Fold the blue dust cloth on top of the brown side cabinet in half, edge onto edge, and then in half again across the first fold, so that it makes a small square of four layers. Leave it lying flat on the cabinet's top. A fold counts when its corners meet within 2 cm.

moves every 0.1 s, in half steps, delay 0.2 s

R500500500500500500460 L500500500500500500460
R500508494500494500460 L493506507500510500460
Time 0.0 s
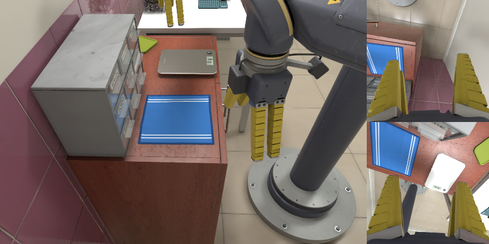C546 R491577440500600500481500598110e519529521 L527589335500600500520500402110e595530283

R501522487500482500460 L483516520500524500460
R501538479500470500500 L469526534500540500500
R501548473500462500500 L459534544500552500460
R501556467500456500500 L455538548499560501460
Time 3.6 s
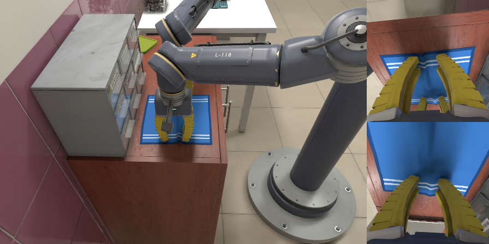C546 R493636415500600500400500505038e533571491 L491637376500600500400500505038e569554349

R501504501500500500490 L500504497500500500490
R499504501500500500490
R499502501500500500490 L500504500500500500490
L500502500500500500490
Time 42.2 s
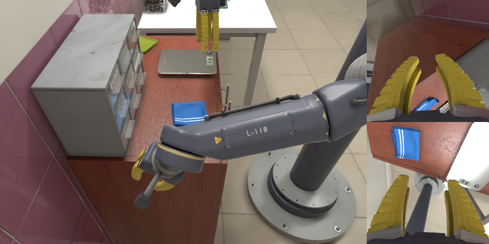C546 R517596429502598483492517598081e537563519 L473638343463587532416454527035e576557330

R480538455506500500460 L510502473510498504500
R473558431510500501460e493544414 L518510459513496507500
R468570422511500503500e499550397 L525516455516496510500
R466582418511500503500e506552393 L531526460518494510500
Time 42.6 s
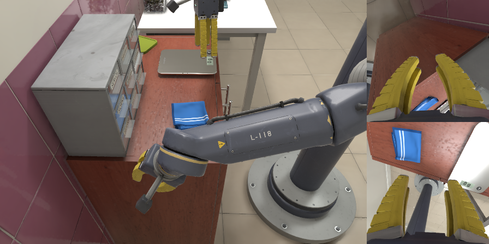C546 R515599425502599484492516598081e536565513 L474638341461586534416452525035e578558328

R465588419511500503500e513546394 L531534466518494510500
R468592428510500504500e520544398 L534540480518494510500
R472592435511500506460e524538405 L534542486516494510500
R480580449510500504460 L528536492513496507500
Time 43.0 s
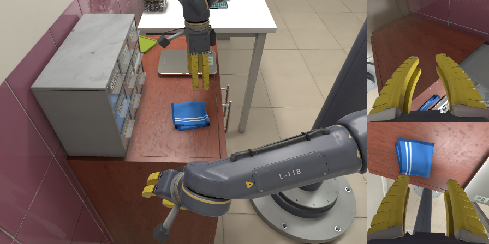C546 R507618407502600494492506599069e537577486 L481644332453577543419443515035e587566321

R486560466507500504460 L518526496510496507500
R492532486501500504466 L508514500507498504500
R497512494
L499498501
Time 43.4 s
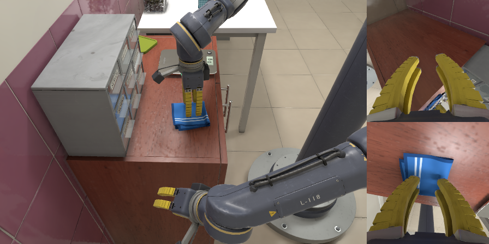C546 R504632398501600500492500600032e540581475 L485650331448571547422438507035e591570321

hold
hold
hold
R500508500
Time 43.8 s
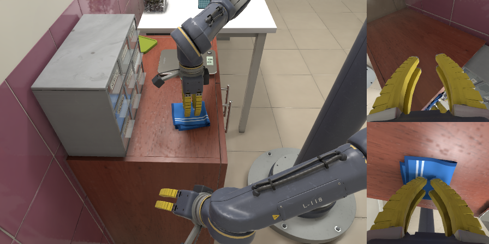C546 R503634397500600500492500600007e541581475 L486651330448570548422438506035e591571321

R500514500
R500518500
R499514501
R500508500
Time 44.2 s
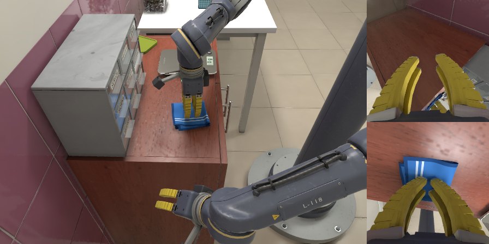C546 R503635397500600500492500600007e541582474 L486651330448570548422438506035e591571321

hold
R500502500
hold
R501500501
R501488501500500500497
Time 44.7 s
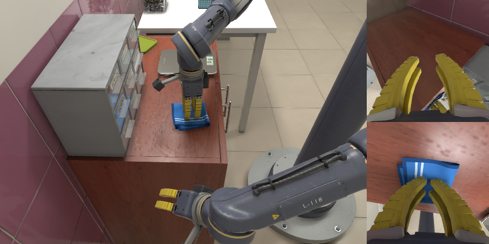C546 R503637397500600500492500600007e542582474 L486651331448570548422438506035e591571321

R501476499500496500525
R499472490499472499500
R499476482497446500500
R501478476494432500500e490490487
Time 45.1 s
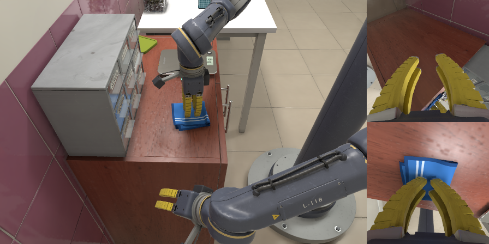C546 R503634397500600499489500599007e541582475 L486651330448570548422438506035e591571321

R503480472494430500500
R503486472494430500500
R501490470494430500500
R503494469496430501500
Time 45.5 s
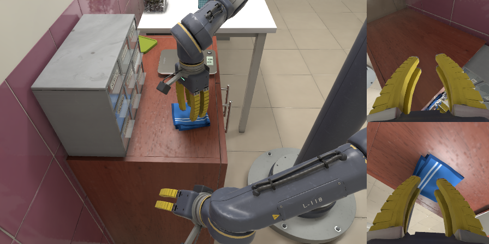C546 R504629392501600496444504583034e538580473 L486651330448570548422438506035e591571321

R504498467496430501500
R503506469494428500500e500498472
R501510470494428500500e501500473
R503516472494430500500e501500473
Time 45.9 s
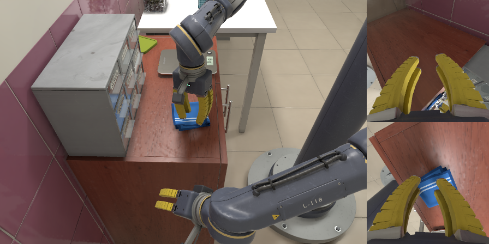C546 R504628385503600494411505545034e536578469 L486651330448571548422438506035e591571321

R503516475494432500500e501498476
R501516482496444501500
R501512487496460501500
R501506493499478501500
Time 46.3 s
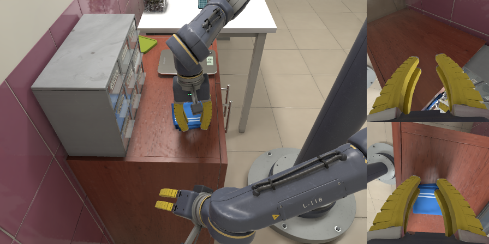C546 R505632380507599492400507497034e536577463 L486651330448571548422438506035e591570321

hold
hold
hold
R499502504500492497500
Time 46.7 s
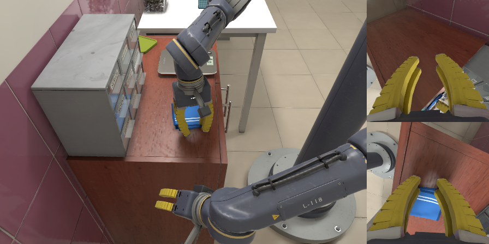C546 R505633378507599493402506483034e536577461 L486651330448570548422438506035e591571321

R499506507500486497500
R500510506500488497500
R501512501
R500512500
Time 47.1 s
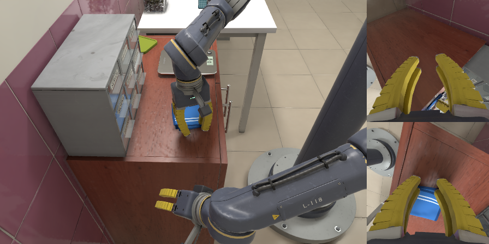C546 R505634379509599493403507477034e536577461 L486651330448570548422438506035e591571321

R499512501
R500508500
R500504500
hold
